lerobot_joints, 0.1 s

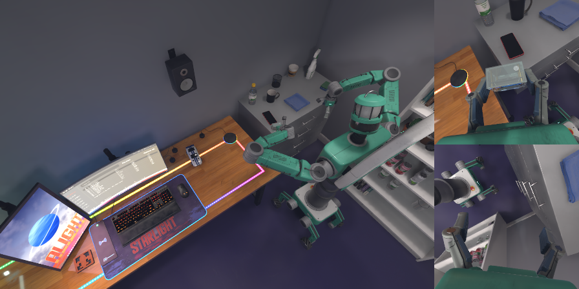R joints 122 42 70 120 -69 -81 21, 404 -190 302, 0 -1 -100, 78 -63 1, 116. L joints 111 48 65 137 -140 -62 88, 488 175 263, 72 -26 -64, -33 -94 1, 62. Torso joints 316. Base. Camera -254 1008 1581, 52 -23 -82, -48 -87 -6
{"right_j1.pos": 122.0, "right_j2.pos": 41.9, "right_j3.pos": 70.0, "right_j4.pos": 120.2, "right_j5.pos": -68.6, "right_j6.pos": -80.7, "right_j7.pos": 21.3, "right_grip.pos": 100, "left_j1.pos": 110.9, "left_j2.pos": 47.7, "left_j3.pos": 64.8, "left_j4.pos": 136.9, "left_j5.pos": -140.2, "left_j6.pos": -61.6, "left_j7.pos": 87.9, "left_grip.pos": 54, "t1.pos": 315.6, "forward.pos": 0.0, "left.pos": 0.0, "turn_left.pos": 0.0}

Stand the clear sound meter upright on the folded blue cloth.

{"right_j1.pos": 122.0, "right_j2.pos": 42.2, "right_j3.pos": 70.0, "right_j4.pos": 120.4, "right_j5.pos": -68.5, "right_j6.pos": -80.6, "right_j7.pos": 21.3, "right_grip.pos": 100, "left_j1.pos": 111.0, "left_j2.pos": 47.4, "left_j3.pos": 64.9, "left_j4.pos": 137.0, "left_j5.pos": -140.1, "left_j6.pos": -61.9, "left_j7.pos": 88.1, "left_grip.pos": 43, "t1.pos": 315.6, "forward.pos": 31.2, "left.pos": -43.0, "turn_left.pos": 0.0}
